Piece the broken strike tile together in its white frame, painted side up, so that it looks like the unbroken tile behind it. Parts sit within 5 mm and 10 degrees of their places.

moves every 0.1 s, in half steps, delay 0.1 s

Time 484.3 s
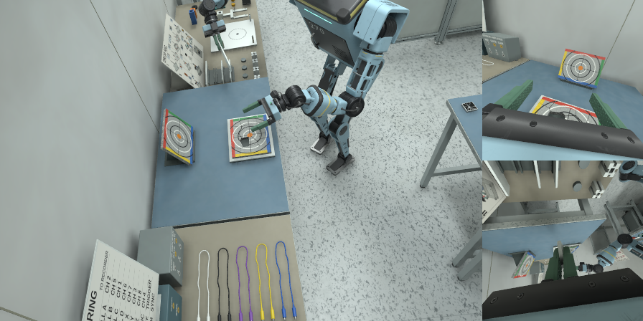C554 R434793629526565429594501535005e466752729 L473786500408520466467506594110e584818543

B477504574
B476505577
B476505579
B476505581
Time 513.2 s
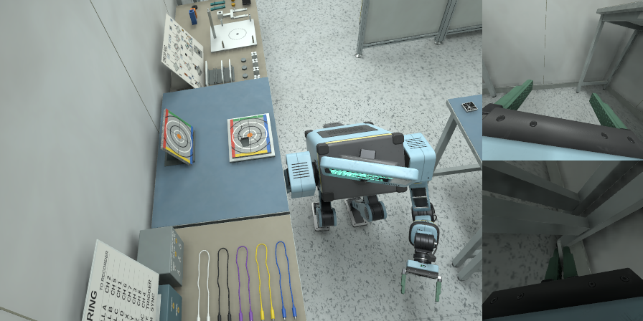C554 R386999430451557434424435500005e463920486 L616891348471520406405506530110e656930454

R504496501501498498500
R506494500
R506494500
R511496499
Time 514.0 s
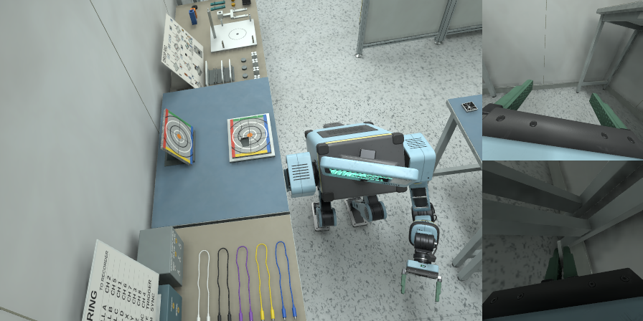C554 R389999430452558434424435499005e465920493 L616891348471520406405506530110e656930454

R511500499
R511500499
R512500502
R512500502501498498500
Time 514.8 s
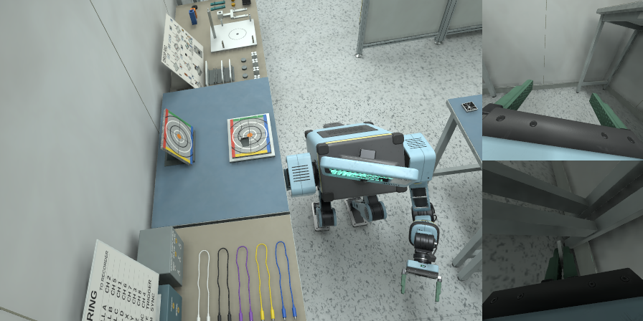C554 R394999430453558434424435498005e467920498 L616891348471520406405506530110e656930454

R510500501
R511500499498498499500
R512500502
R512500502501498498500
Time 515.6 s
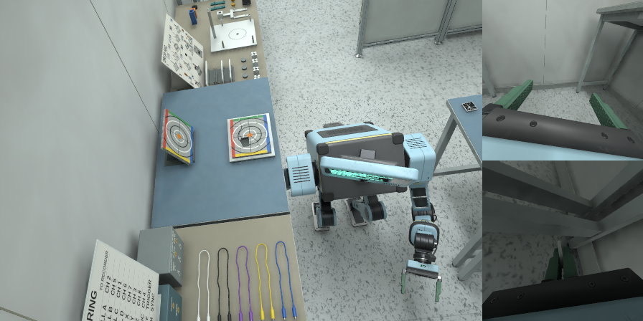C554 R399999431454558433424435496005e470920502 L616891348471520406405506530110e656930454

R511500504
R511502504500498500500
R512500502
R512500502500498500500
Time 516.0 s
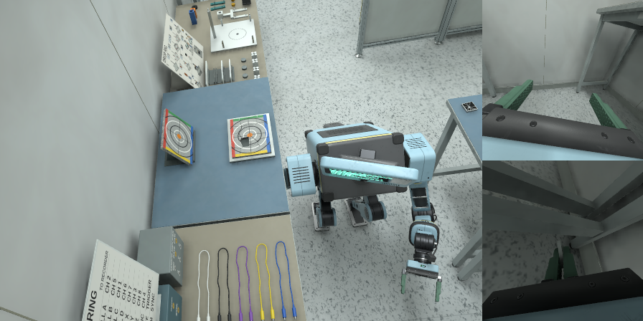C554 R402999432455558432424435495005e471920504 L616891348471520406405506530110e656930454

R511500504
R511500504501498498500
R511500504
R510500503500498500500
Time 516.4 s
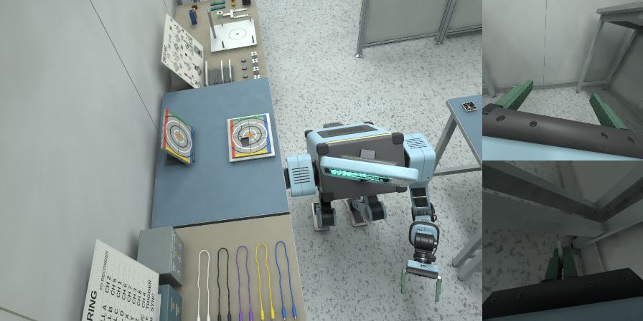C554 R404999432456558431424436495005e472920505 L616891348471520406405506530110e656930454

R511500504
R511500504
R511500504501498498500
R508500502
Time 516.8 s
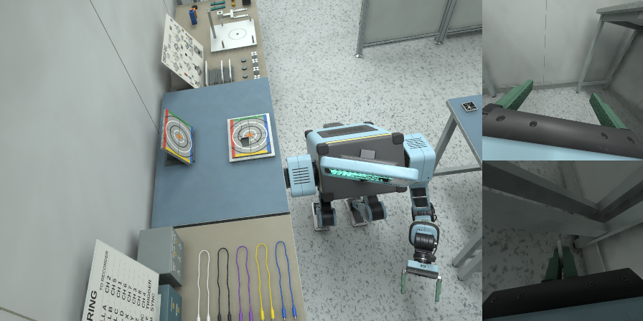C554 R407999433456558431424435494005e473920507 L616891348471520406405506530110e656930454

R504500501
hold
hold
R514498502
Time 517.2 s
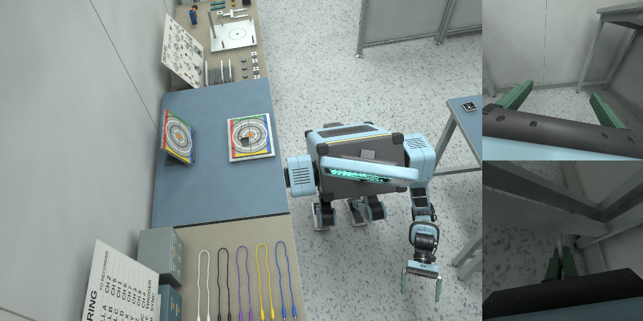C554 R407999433457558431424436493005e473920508 L616891348471520406405506530110e656930454

R526496504498500499500
R532496506499500498500
R532496504499500496500
R538496505500498494500
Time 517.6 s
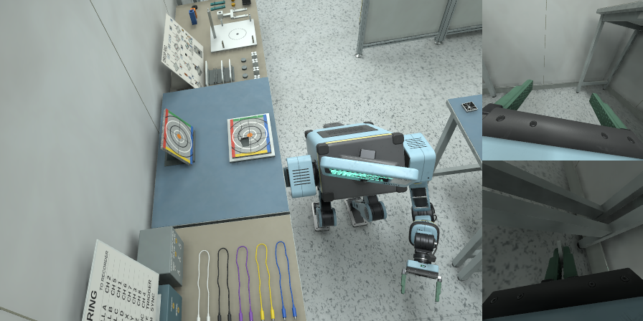C554 R413999434458559431423437493005e476919511 L616891348471520406405506530110e656930454

R541496504500498494500
R540494506500498494500
R542494507500498494500
R544494505500498494500
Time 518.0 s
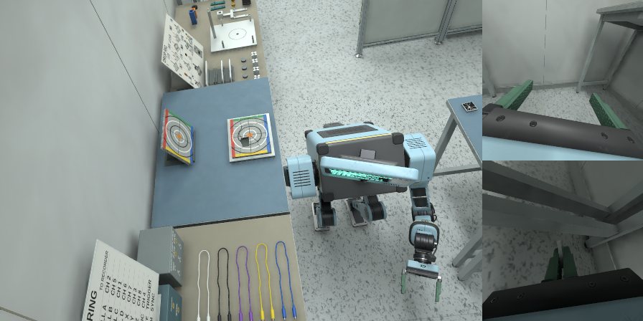C554 R423999436462561430420441492005e479917518 L616891348471520406405506530110e656930454

R546496506502498494500
R546494506500498494500
R548494506500500494500
R548494506500500494500
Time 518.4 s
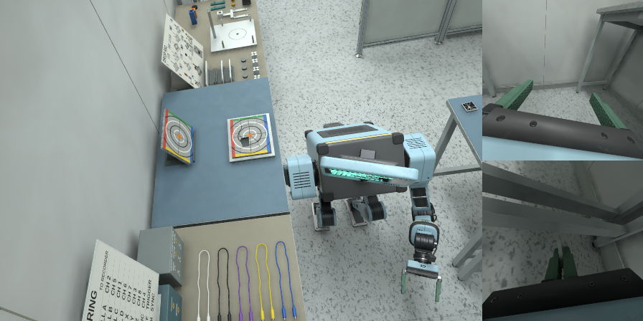C554 R434999437465563430417445491005e483915523 L616891348471520406405506530110e656930454

R548494506500498494500
R546494506500498492500
R546496506500498492500
R549496505500498494500
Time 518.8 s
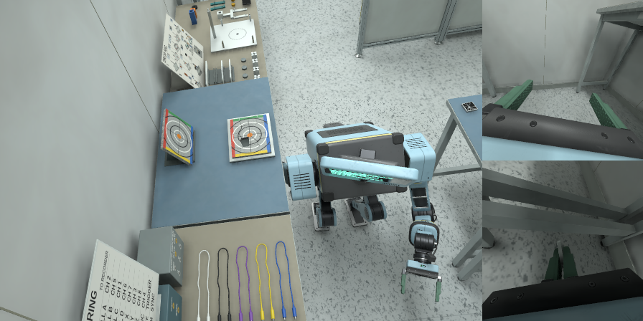C554 R444999438470565430414449490005e485912528 L616891348471520406405506530110e656930454

R546496506502498494500
R544494505502498494500
R543494505500498494500
R540496506500498494500
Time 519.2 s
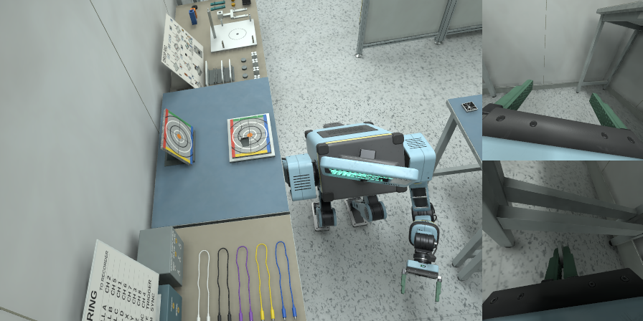C554 R454999440473567430412453489005e489910531 L616891348471520406405506530110e656930454

R540498506500500494500
R538498505
R534496504501498496500
R530496503502498494500
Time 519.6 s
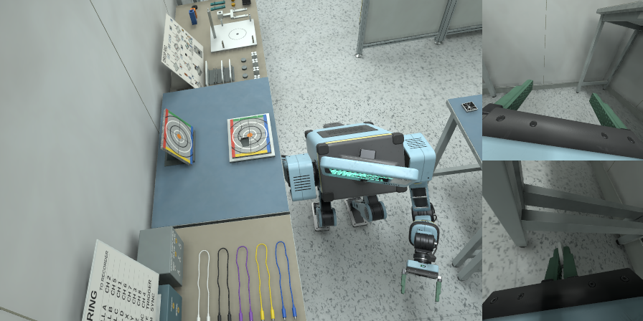C554 R463999441476568431411456488005e492909534 L616891348471520406405506530110e656930454

R527496502
R515498500499500498500
R504500501
R500500500
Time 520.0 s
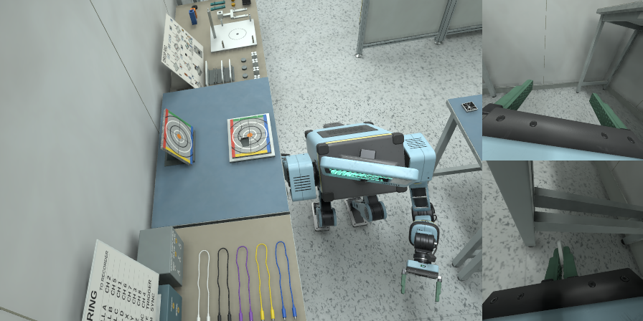C554 R466999441478568430410458488005e493909534 L616891348471520406405506530110e656930454

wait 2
R501500498
R501500496 B499500499
R502500492 B497500499
R501500490500498500500 B496501498
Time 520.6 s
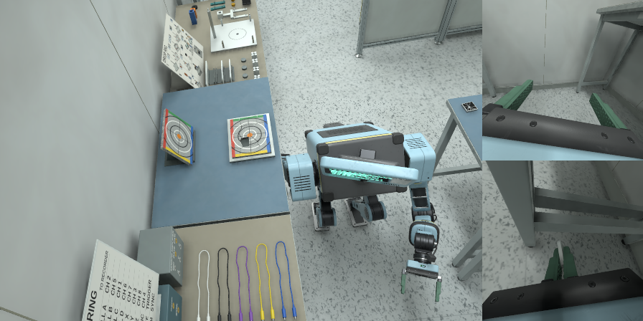C554 R466999441478568431410458488005e493909535 L616891348471520406405506530110e656930454

R502500488 B496501498
R502500486 B495501497
R503500482 B494500497
R504500480500498500500 B493500496
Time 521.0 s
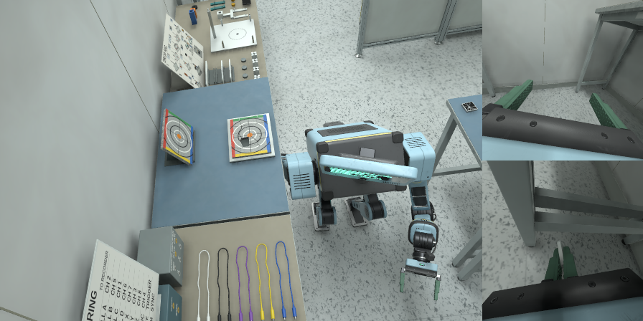C554 R466999441478568431410458488005e492910536 L615891350471520407405506531110e656930456

R503500478 B493501496
R503498476500498500500 B492502496
R504498474 B490502495
R504500472500498500500 B490501494
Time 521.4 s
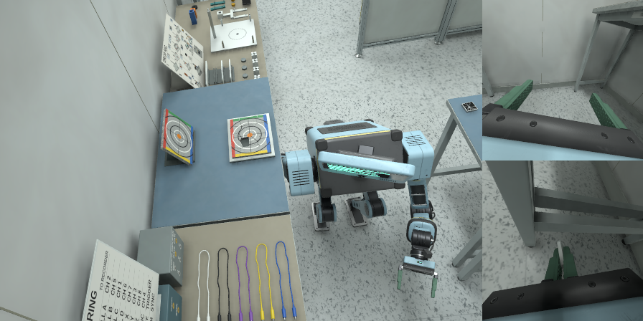C554 R466999441478569431410458488005e490912538 L613891353469520407406506532110e656930458

R505500470500498500500 B489501494
R504500466500498500500 B488501494
R506500466500496500500 B488502494
R507500464 B487502493
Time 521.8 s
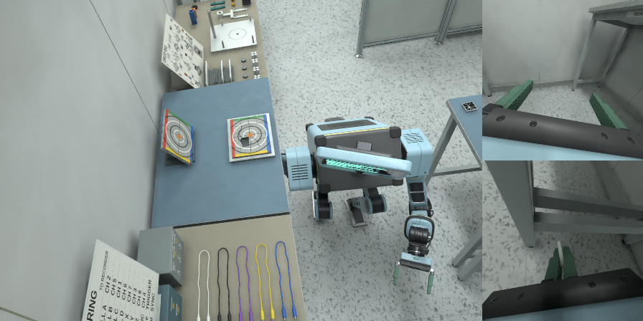C554 R466999441478569431410459488005e488915540 L610891357468520407406506534110e655930462

R505500462500498500500 B487502492
R506500460500496500500 B486502492
R507500458 B486502493
R507498458500498500500 B485502492
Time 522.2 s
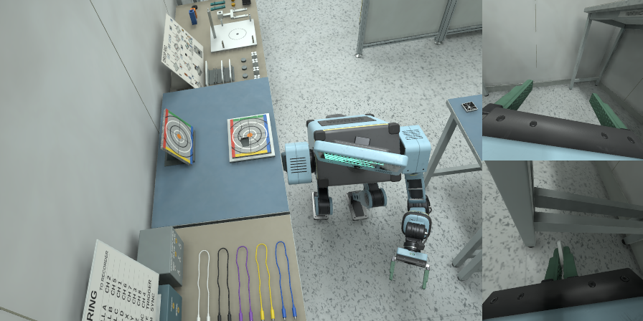C554 R466999441478569431410459488005e486918543 L607891362466520408407506536110e654930466

R507500456500496500500 B484502492
R507500456500496500500 B484502492
R508498454500496500500e481512467 B484502491
R508500454500496500500e480512464 B484502491
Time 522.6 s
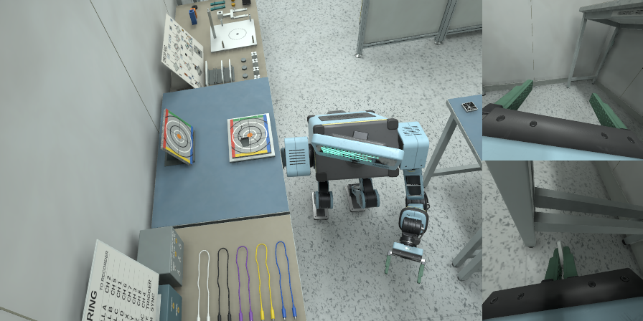C554 R466999441478569431410459488005e484921545 L603891369463520409408506539110e653930471

R508500454500496500500 B484502491
R506500452500496500500 B483502491
R508500452 B483502491
R508498454500496500500 B483502491
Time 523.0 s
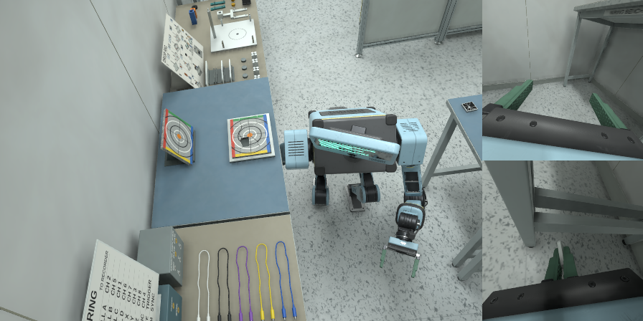C554 R466999441478569431410459488005e482925547 L600891375461520410409506541110e652930476

R508498454500496500500 B483502491
R506500452500496500500 B483502491
R508500452500496500500 B484503491
R508500454 B484503491
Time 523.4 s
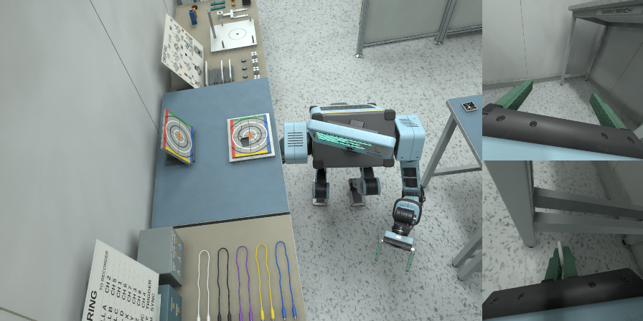C554 R466999441478569431410458488005e481927548 L596891382458520411410506544110e652930482

R508498454500496500500 B484502491
R508498454 B484502491
R508500454500496500500 B484502492
R507500458 B484502492
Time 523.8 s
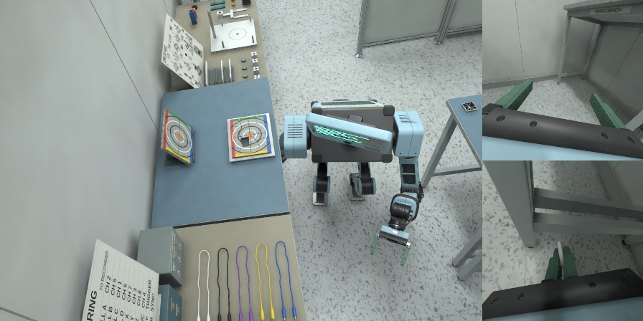C554 R466999441477569431410459488005e481929549 L593891389456520413412506546110e651930487

R507498458500496500500 B485502492
R508498459 B485502492
R506500460500496500500 B486502493
R505500462 B487502493
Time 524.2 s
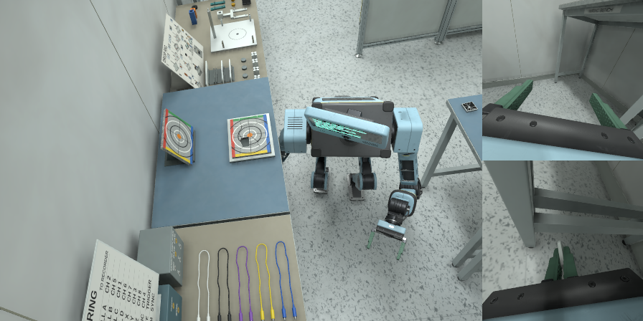C554 R466999441477569431410459488005e482930549 L591891395454520414413506548110e651930491

R505500464500498500500 B487501493
R506500466500498500500 B488501493
R506498468500496500500 B488502494
R507500471 B489502494
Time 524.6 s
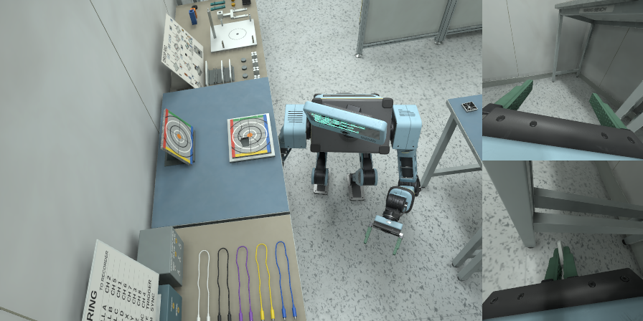C554 R465999441477569431410459488005e482930550 L588891400452520415414506550110e651930495

R504498472 B490501494
R504500474500498500500 B491501495
R505500476 B491501496
R505500478500498500500 B492501496
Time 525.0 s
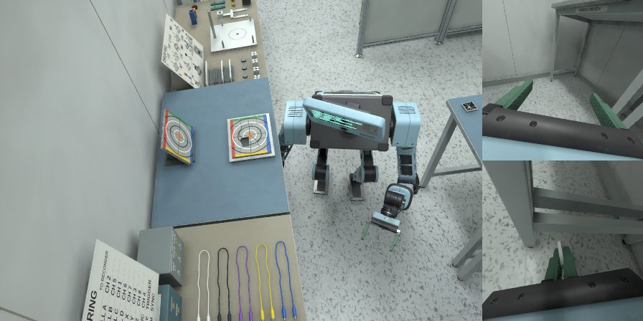C554 R465999441477569431410458488005e483931550 L587891404450520415415506552110e651930498

R504498480 B493501496
R503500484 B494501496
R502500486500498500500 B495501497
R502500488 B496500498
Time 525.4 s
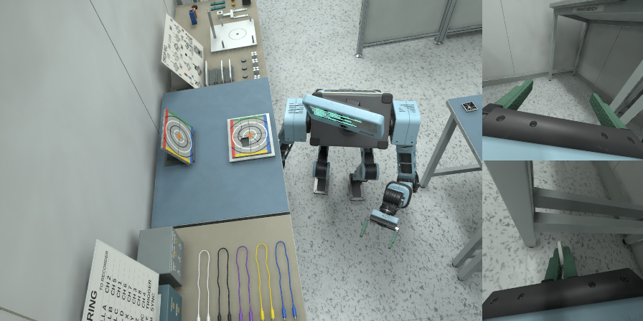C554 R466999441477569431410459489005e484930550 L586891407449520416415506553110e651930500

R501500490 B497500498
B497500499
R499500498
hold
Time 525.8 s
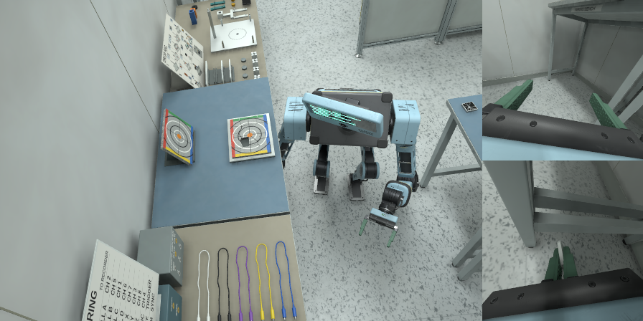C554 R466999441477569431410459488005e484930550 L585891409449520416415506553110e651930501

R501500498
hold
hold
hold
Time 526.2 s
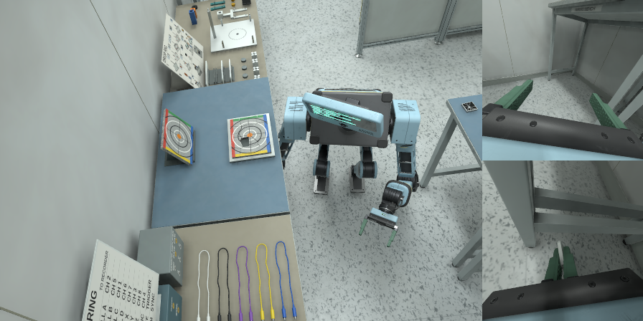C554 R466999441477569431410459488005e484930549 L585891409449520416415506553110e651930501

Re492496500
Re478490497
Re468486494
R501498498e467484492
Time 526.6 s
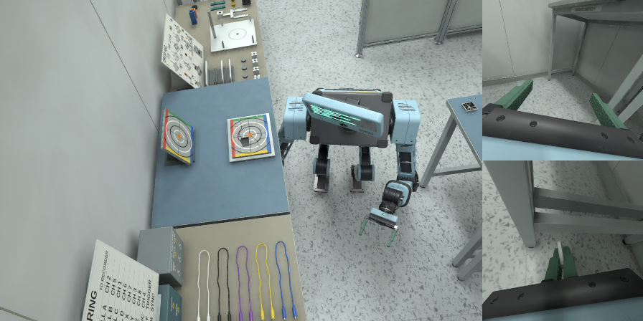C554 R466999441477569431410459488005e480929549 L585891409449520416415506553110e651930501

Re467482490
Re469482491
R502500501e475484492
R516498503e492496498
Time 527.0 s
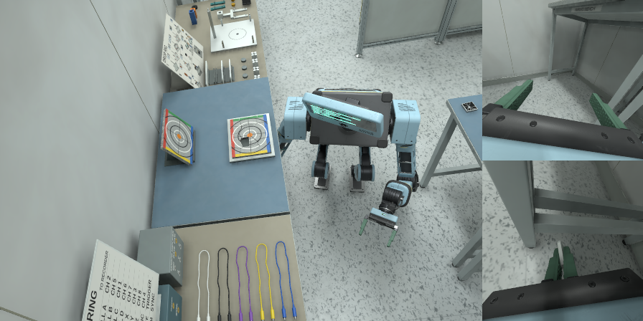C554 R466999441478569431410459488005e474925547 L585891409449520416415506553110e651930501

R530496503501500498500e507504504
R541498504e513508506
R543498503501500498500
R545498503501500496500
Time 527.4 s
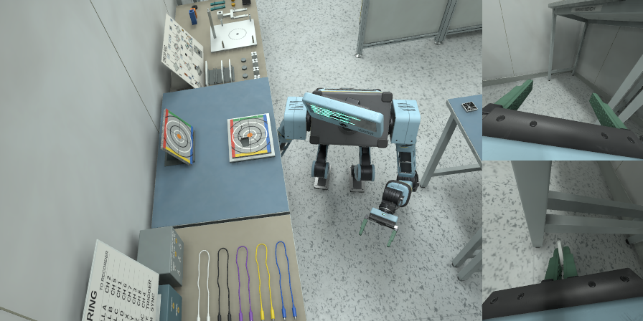C554 R474999442478570432409460488005e476926548 L585891409449520416415506553110e651930501

R544498505
R547498504499500496500
R551498505
R553498506501500496500
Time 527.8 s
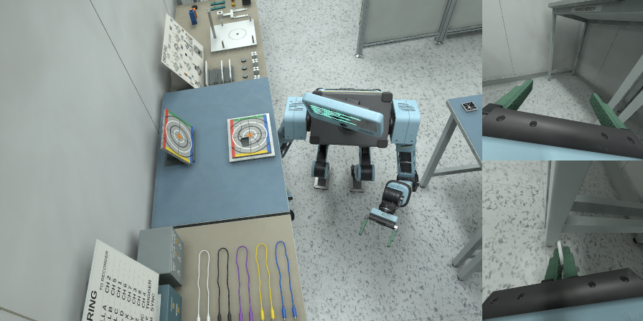C554 R484998443480570432408462488005e481929550 L585891409449520416415506553110e651930501

R555498504
R556498502499500496500
R557500505499502496500
R559498506
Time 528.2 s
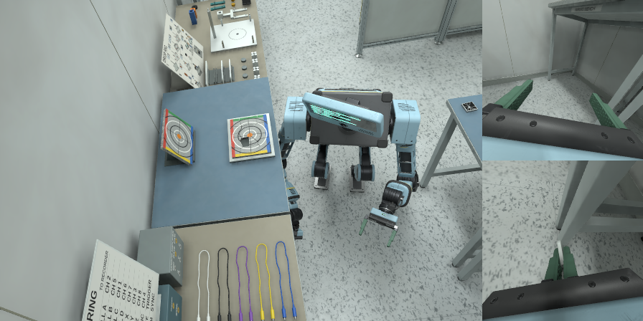C554 R496998444481571432407464489005e488932551 L585891409449520416415506553110e651930501

R559498506501500496500
R559498506502500494500
R561498506
R563498507499500496500e531508501
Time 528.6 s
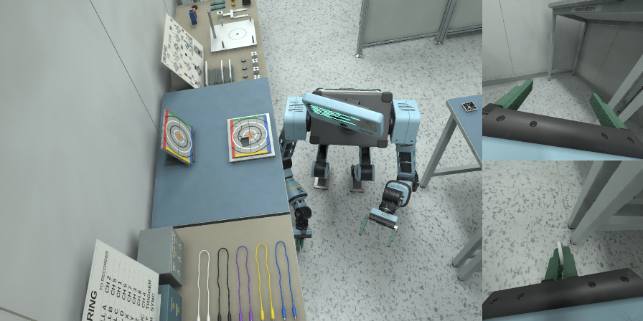C554 R510997445483572433406467489005e495934551 L585891409449520416415506553110e651930501

R561498506499500496500e529508501
R561498506500500494500e534508500
R561498506e537508497
R561496506501502496500
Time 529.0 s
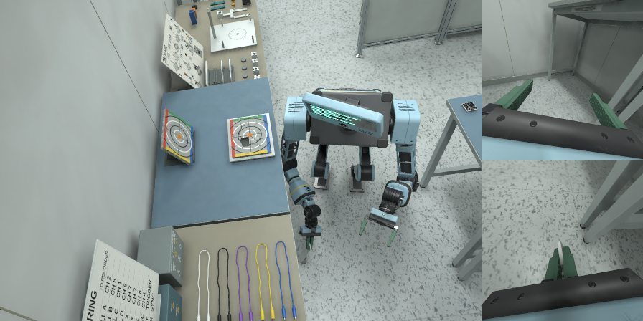C554 R523997446485572432405470489005e502936551 L585891409449520416415506553110e651930501

R561498506501502496500
R559498506501500496500
R559498506
R557498505499500496500
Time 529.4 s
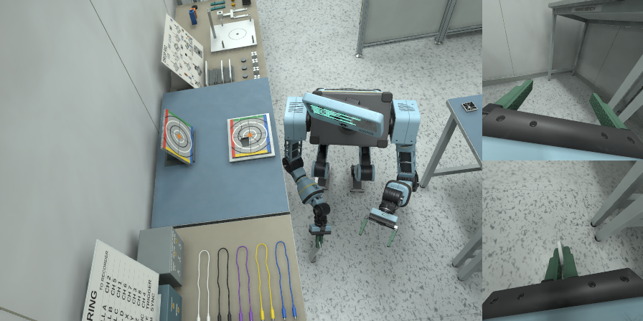C554 R536997448486573433405472490005e511937551 L585891409449520416415506553110e651930501

R556498507
R555498506501500496500e527500494
R553498504501500496500e515498484
R549498503e508498480
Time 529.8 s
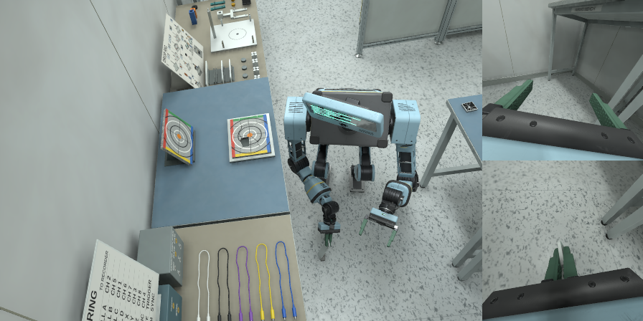C554 R548996449488573433404475490005e517937550 L585891409449520416415506553110e651930501

R551496505499500496500e506498479
R549498505e505498476
R543498503501500498500e506496475
R541498504501500498500e506496475
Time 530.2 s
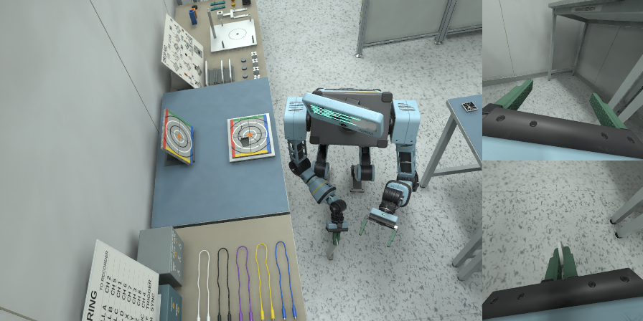C554 R559996450489574433403476490005e519936545 L585891409449520416415506553110e651930501

R539498503501500496500e505496476
R537498503e506496475
R530500503501500498500e503496478
Re502498488
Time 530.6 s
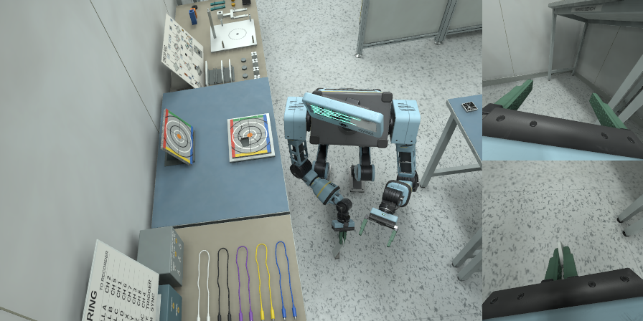C554 R567996451490574434403478490005e520935539 L585891409449520416415506553110e651930501

R504500501
hold
hold
R492486500 L500500500500500500460
R479470500 L500500500500500500460
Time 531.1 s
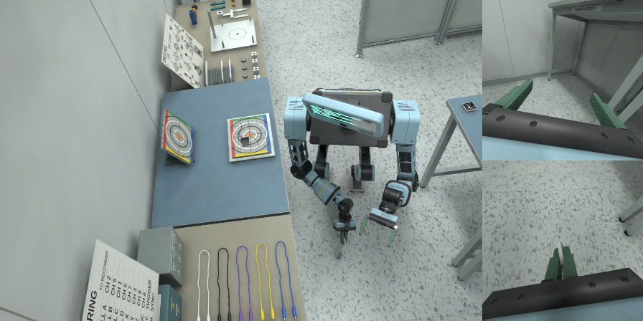C554 R567995451490574434403478490005e519935540 L585891409449520416415506553110e651930501

R461458498501502498500 L500500500500500500460
R444454499
R415454497e423498514
R391458494e406490513 L500502500
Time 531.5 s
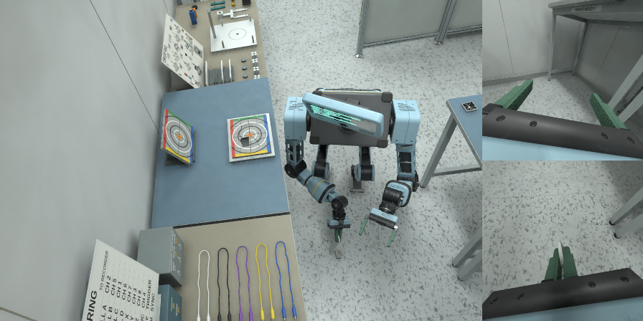C554 R557986451491575434403480491005e512936542 L585891409449520416415506553110e651930501

R381462493e401484516 L505516506504496499460
R378466494e405478517 L510534514511492497470
R378468494e407472517 L514554521520488496500
R383468493498500501500e411468517 L519574527526484496500
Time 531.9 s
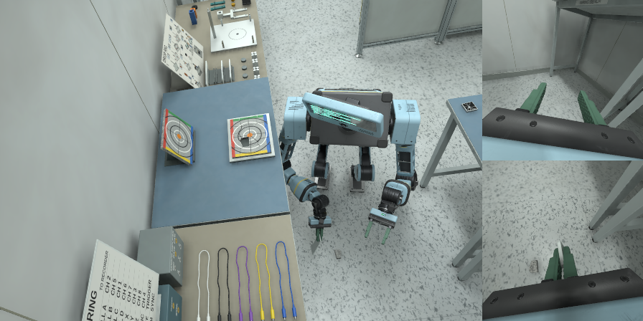C554 R527977449491575434403479491005e486930547 L587898411454528416413503549061e649931506

R397472494e425468513 L526598537533478495500
R416478495e438468510 L532616545540474493500
R440484498 L533622550542472492500
R457488497 L535624550542472492500
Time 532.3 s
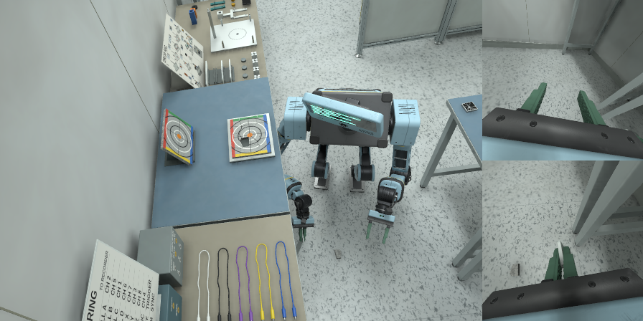C554 R509972449490574433403479491005e472924549 L594922421471553420405496532061e645936519

R479494500 L535622550542472492500
L532622552542472492500
R500500500 L532622554542472492500
L531620556542472492500
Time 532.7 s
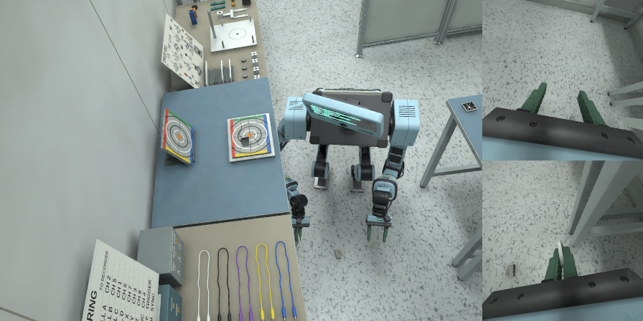C554 R506971448490574433403479491005e470923550 L601950432490577438401495509061e639937531

L527618556542474492500e478500523
L518618558540476493500e478500516
L503616559537478497500e474498517
L484614560533478502500e479498513
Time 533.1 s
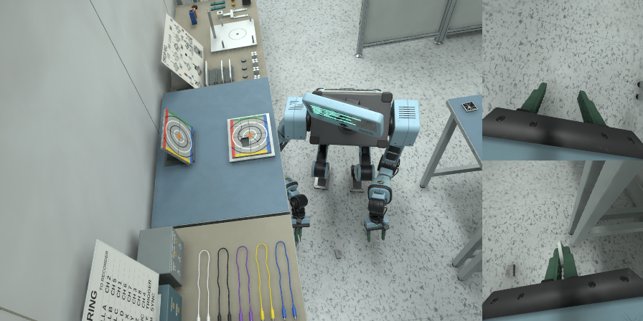C554 R506971448490574433403479491005e470923550 L605976445503593463401499490061e634937536

L472610558528480504500e493500504
L465608560525482506500e497500497
L463608560525484508500e497500489
L463604558525484508500e498500480
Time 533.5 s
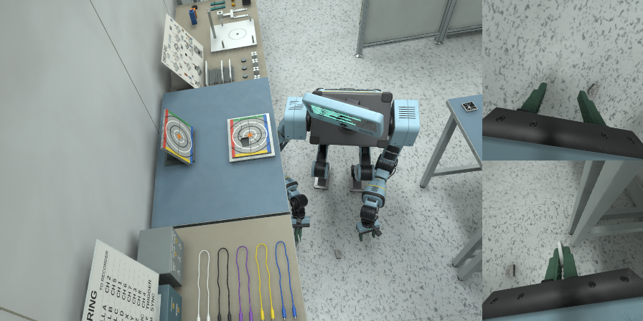C554 R506971448490574433403479491005e470923550 L597999458503599484403499475061e632937535

L470592551523486507500e494500477
L475572540517488505500e494498477
L480554530511490504500e493498481
L487536521510494503500
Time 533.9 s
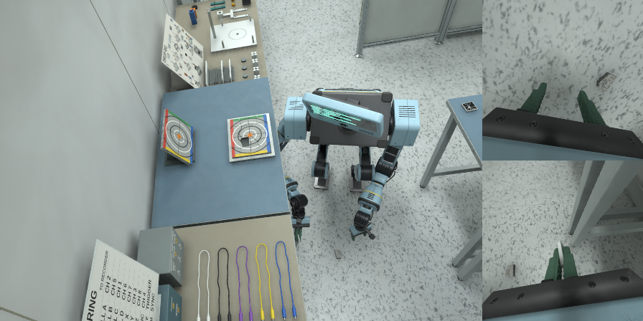C554 R506971448490574433403479491005e470923550 L592999468501600498406500465061e631936530

L493516510
L499504502
hold
hold
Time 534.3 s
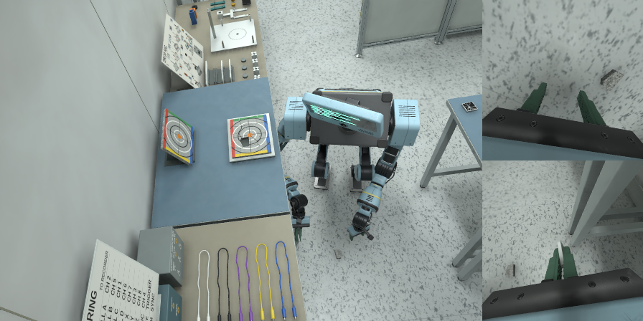C554 R506971448490574433403479491005e470923550 L591999469500600500407500464061e630936529

L500500500
Le508500494
Le516502488
hold
hold
